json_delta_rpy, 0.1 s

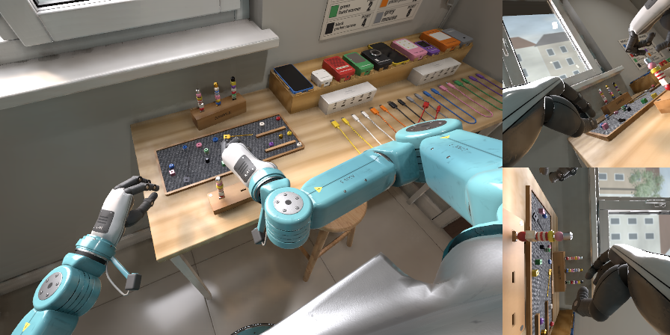R 473 -199 115, 62 -53 -58, 78 48 40, 9, tips 17 30 106, 18 64 108, 6 43 74. L 519 21 55, 50 -64 -59, -54 30 -79, 2, tips 15 -38 124, 21 -55 125, 4 -56 125. Base. Camera 166 -36 523, 52 -29 -80, -49 -87 0

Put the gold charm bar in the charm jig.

{"right": {"position": {"x": 8.3, "y": -5.7, "z": 1.3}, "rotation": {"roll": 2.4, "pitch": 1.6, "yaw": -2.0}, "grip": 0.08, "index": {"index_x": 0.1, "index_y": -1.5, "index_z": -1.1}}, "left": {"grip": 0.02}}
